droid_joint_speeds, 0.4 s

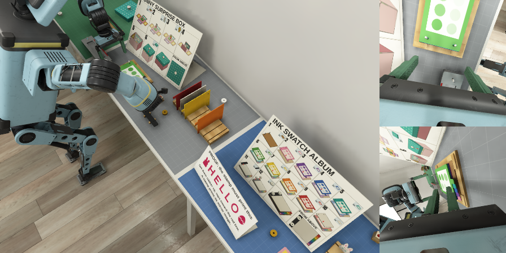R joints -2 129 -22 113 -145 -59 121, 399 -327 64, 20 90 -39, -9 -38 -92, 18. L joints 129 6 -98 104 -83 66 7, 392 -104 64, 0 -26 -97, -100 0 0, 110. Torso joints 380. Base. Camera 7 -1226 1168, 33 42 -84, 79 -61 0

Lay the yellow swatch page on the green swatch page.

[0.67, -0.02, -0.67, 0.28, 0.30, 0.13, -0.08, 0.83, 0.00, 0.00, 0.00, 0.00, 0.00, 0.00, 0.00, 0.00, 0.000, 0.000, 0.000, 0.000]
